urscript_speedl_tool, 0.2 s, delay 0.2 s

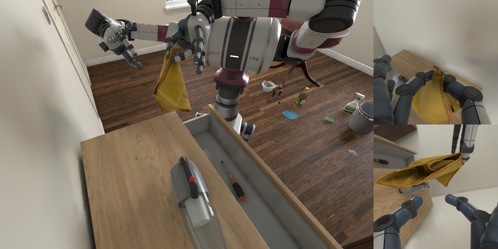R -170 303 589, 67 22 -70, -2 -95 -32, 36, tips 0 -30 145, 23 103 129, 0 23 146, -23 99 132. L -34 244 490, -51 34 -79, -84 0 54, 0, tips 0 8 144, 23 -77 145, 0 -7 148, -23 -78 145. Camera 826, 0 73 69, 100 0 0

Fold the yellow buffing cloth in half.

speedl(in_tool([0.061, 0.006, 0.036, -0.32, 0.13, 1.53]), a=5) # right
rq_move(174) # right
set_thumb([0.000, 0.000, 0.000]) # right
set_index([0.000, -0.005, 0.005]) # right
set_middle([0.000, 0.000, 0.000]) # right
set_ring([0.000, 0.005, -0.005]) # right
speedl(in_tool([0.000, 0.000, 0.000, 0.00, 0.00, 0.00]), a=5) # left
rq_move(255) # left
set_thumb([0.000, 0.000, 0.000]) # left
set_index([0.000, 0.000, 0.000]) # left
set_middle([0.000, 0.000, 0.000]) # left
set_ring([0.000, 0.000, 0.000]) # left
